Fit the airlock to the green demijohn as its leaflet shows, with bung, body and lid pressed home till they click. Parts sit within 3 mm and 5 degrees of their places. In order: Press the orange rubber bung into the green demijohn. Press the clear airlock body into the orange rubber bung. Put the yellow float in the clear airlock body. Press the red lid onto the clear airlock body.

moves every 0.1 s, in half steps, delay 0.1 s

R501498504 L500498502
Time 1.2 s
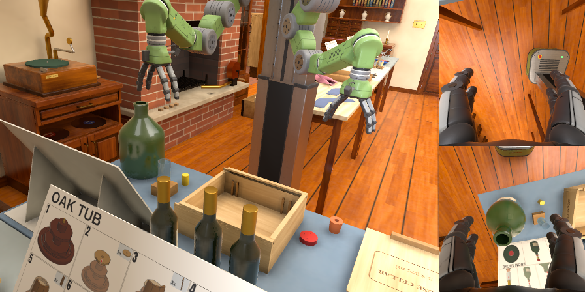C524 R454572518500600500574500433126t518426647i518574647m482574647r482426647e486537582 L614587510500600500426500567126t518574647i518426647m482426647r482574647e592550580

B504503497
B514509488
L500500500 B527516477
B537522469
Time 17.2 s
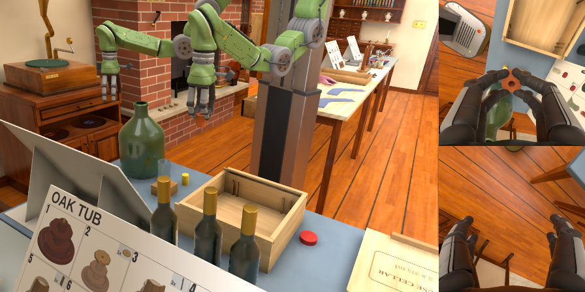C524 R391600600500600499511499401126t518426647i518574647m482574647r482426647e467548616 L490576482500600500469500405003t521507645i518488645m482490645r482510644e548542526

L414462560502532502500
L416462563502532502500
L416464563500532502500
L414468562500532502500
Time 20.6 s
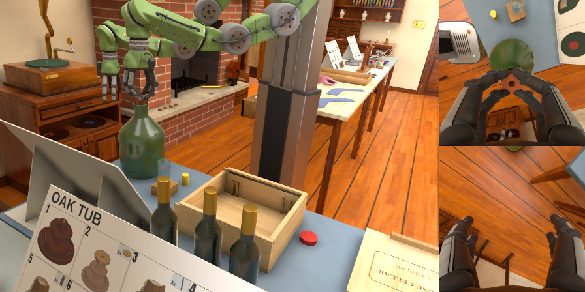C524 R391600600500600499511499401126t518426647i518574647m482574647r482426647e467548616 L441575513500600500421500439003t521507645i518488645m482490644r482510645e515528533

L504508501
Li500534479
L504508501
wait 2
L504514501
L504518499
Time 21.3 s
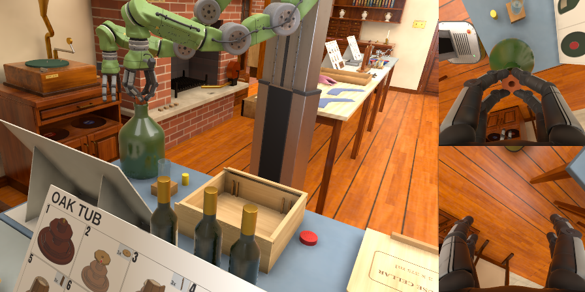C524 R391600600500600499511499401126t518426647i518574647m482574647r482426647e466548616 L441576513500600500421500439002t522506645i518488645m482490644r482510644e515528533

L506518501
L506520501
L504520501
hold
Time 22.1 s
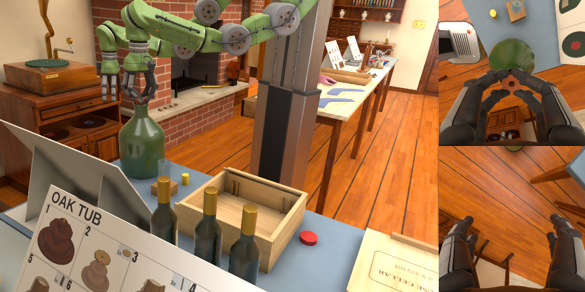C524 R391600600500600499511499401126t518426647i518574647m482574647r482426647e466548616 L441577513500600500421500439002t522506644i518488645m482491644r482510644e515529533

hold
Lt497478487m500531481r500468481
Lt497487492i500523487m500520488r500479488
Lt497507500i500501498m500498499r500501499
Lt498521502i500484501m500481502r500518502
L504500499t498523502i500481502m500478503r500520502
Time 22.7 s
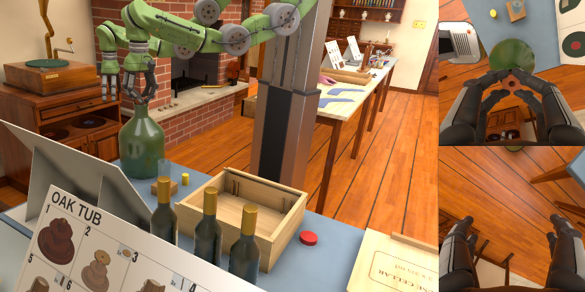C524 R391600600500600499511499401126t518426647i518574647m482574647r482426647e467548616 L441577513500600501421500439004t522508644i518488645m482490644r482512644e515529533

Lt497523502i500479502m500477503r500521502
Lt498509500i500491501m500490501r500510501
Lt499501500i500498500m500498500r500502500
Lt500497500i500502500m500502500r500498500
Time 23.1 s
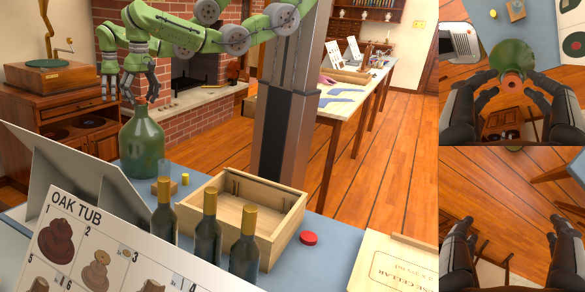C524 R391600600500600499511499401126t518426647i518574647m482574647r482426647e467548616 L441578513500600501421500439049t518533647i518468646m482468647r482532646e515529533

hold
L504496501
L504484501
L505472497
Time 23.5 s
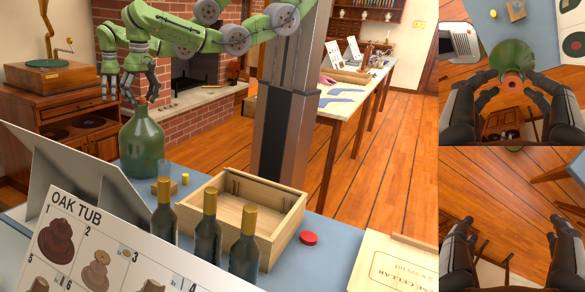C524 R391600600500600499511499401126t518426647i518574647m482574647r482426647e467548616 L441577513500600501421500439045t518530646i518470646m482470647r482531646e515529533

L514468484500508500500
L527470466500518500500
L540476447500526500500
L550482432500532500500
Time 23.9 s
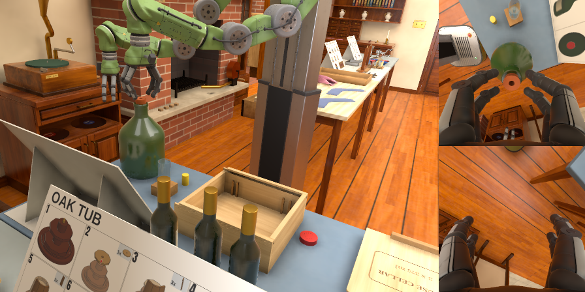C524 R391600600500600499511499401126t518426647i518574647m482574647r482426647e467548616 L444571509500600501417500444044t518530646i518470646m482470647r482530646e516528531

L555496427500534498500
L553510427500534498500
L550528430500534500500
L547540438500536500500
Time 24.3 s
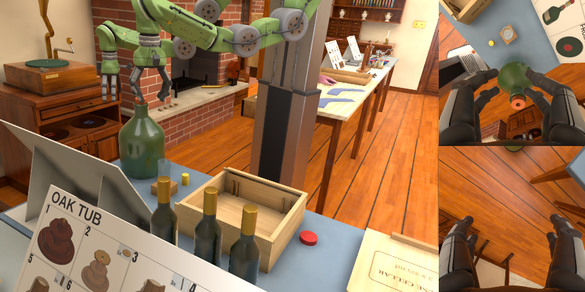C524 R391600600500600499511499401126t518426647i518574647m482574647r482426647e467548616 L454571494500600501406500466044t518530646i518470646m482470647r482530646e522529525

L544556446500536500500
L537566453500534500500
L531576464498534500500
L524578473498534502500
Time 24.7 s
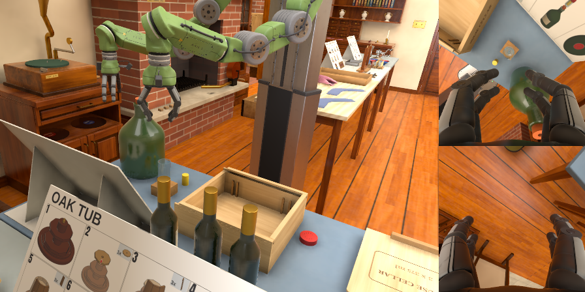C524 R391600600500600499511499401126t518426647i518574647m482574647r482426647e467548616 L463582482501600502400501492044t518530646i518470646m482470647r482530646e528534520

L519580481500532502500
L514576486500530502500
L509566493498526502500
L505552497498522502500
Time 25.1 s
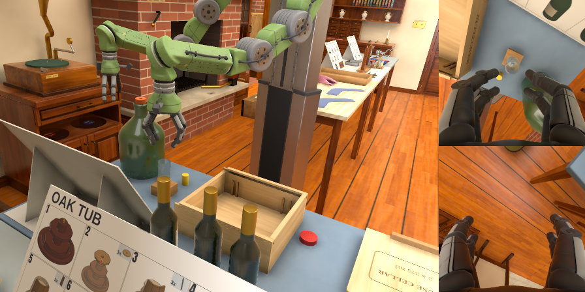C524 R391600600500600499511499401126t518426647i518574647m482574647r482426647e467548616 L466600477501600502401501517044t518530646i518470646m482470647r482530646e531538519

L502538500500516500500
L502524500500510502500
L502510500
hold
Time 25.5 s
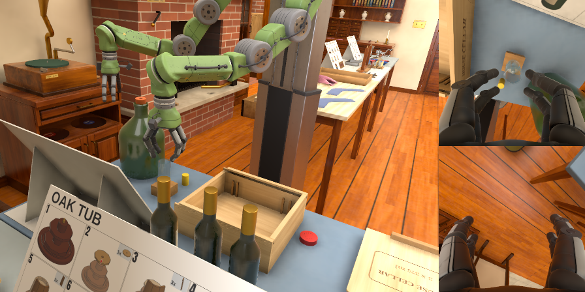C524 R391600600500600499511499401126t518426647i518574647m482574647r482426647e467548616 L466609477501600501404500529044t518530646i518470646m482470647r482530646e531539519

hold
hold
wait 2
L502498502
hold
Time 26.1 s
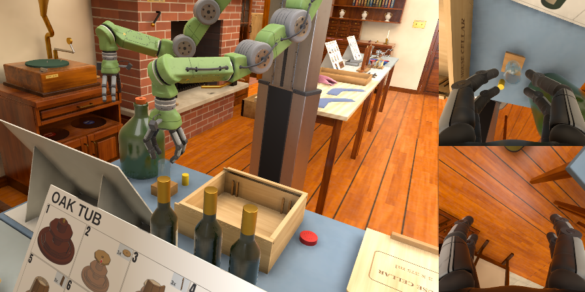C524 R391600600500600499511499401126t518426647i518574647m482574647r482426647e467548616 L466609477500600501404500529044t518530646i518470646m482470647r482530646e531539519

hold
hold
L502500498
L500504498
L500506498
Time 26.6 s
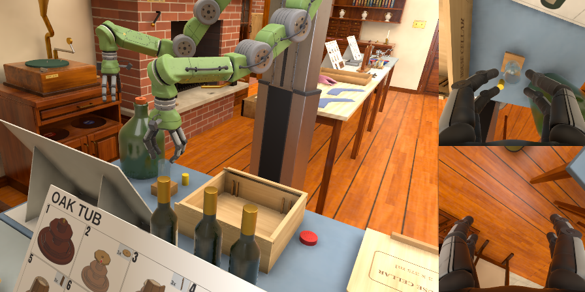C524 R391600600500600499511499401126t518426647i518574647m482574647r482426647e467548616 L466610477500600501404500529044t518530646i518470646m482470647r482530646e531539519

L500508498
L502508498
L502508498
L502508500
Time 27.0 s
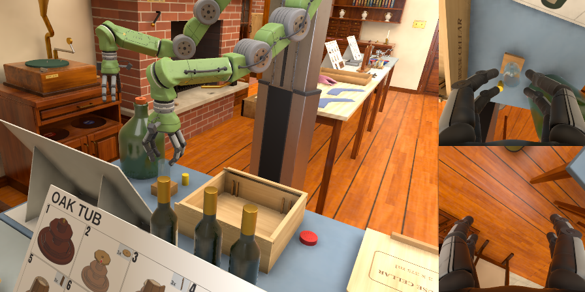C524 R391600600500600499511499401126t518426647i518574647m482574647r482426647e467548616 L466612476500600501404500529044t518530646i518470646m482470647r482530646e530539518

L502508500
L504508501
L504508501
L502506500
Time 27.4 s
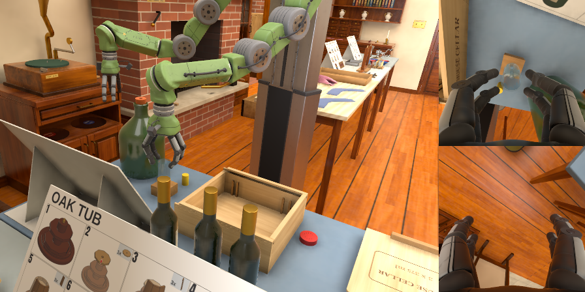C524 R391600600500600499511499401126t518426647i518574647m482574647r482426647e467548616 L466614476500600501404500529044t518530646i518470646m482470647r482530646e530538518

L502506500
L502508500
L504510501
L504506501
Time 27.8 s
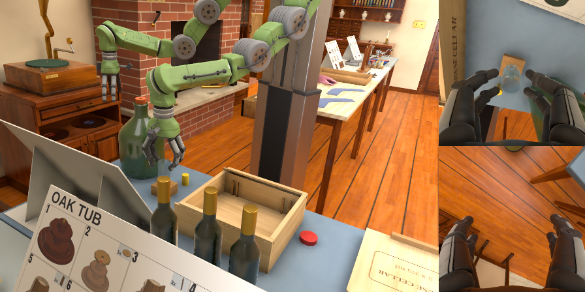C524 R391600600500600499511499401126t518426647i518574647m482574647r482426647e467548616 L465616476500600501404500529044t518530646i518470646m482470647r482530646e529538518

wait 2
Lt500497500i500502500m500503500r500497500
Lt500495500i500505500m500505500r500495500
Lm500505500
Lt500495500i500504500m500505500r500495500
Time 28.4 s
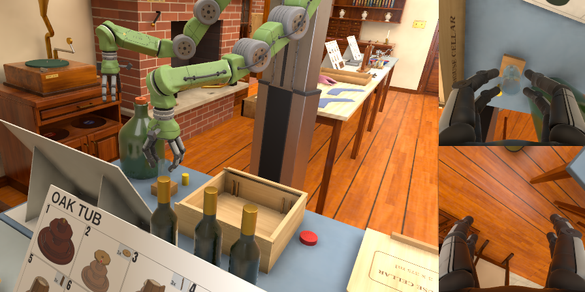C524 R391600600500600499511499401126t518426647i518574647m482574647r482426647e467548616 L465617476500600501404500529040t518527646i518471646m482472647r482528646e529538517

Lt500495500i500504500m500505500r500495500
Lt500495500i500504500m500505500r500495500
Lt500495500i500504500m500505500r500495500
Lt500495500i500504500m500505500r500495500
